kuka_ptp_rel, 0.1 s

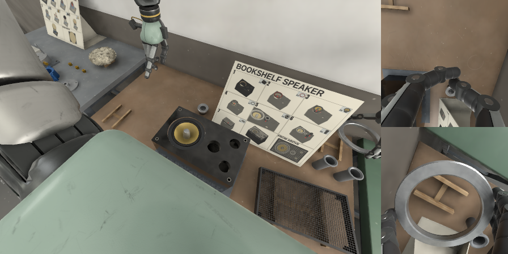R joints 108 31 -129 53 -75 30 -103, 667 -392 116, 0 0 -100, -83 -56 -1, 126, tips 0 -82 141, 23 77 144, 0 81 143, -23 78 144. L joints -24 134 23 105 -71 36 -50, 485 408 253, -1 0 -100, 100 1 -1, 28, tips 0 16 146, 23 13 137, 0 -29 147, -23 -103 128. Torso joints 655. Base. Camera 114 36 587, 45 27 -85, 52 -85 0

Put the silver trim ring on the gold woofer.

R: PTP_REL {A1 0.06, A2 0.10, A3 0.02, A4 0.14, A5 -0.02, A6 -0.06, A7 0.02}
R: SET_thumb({thumb_x 0.0, thumb_y -2.0, thumb_z -0.2})
R: SET_index({index_x 0.0, index_y 1.0, index_z -0.8})
L: GRIP(27.0)
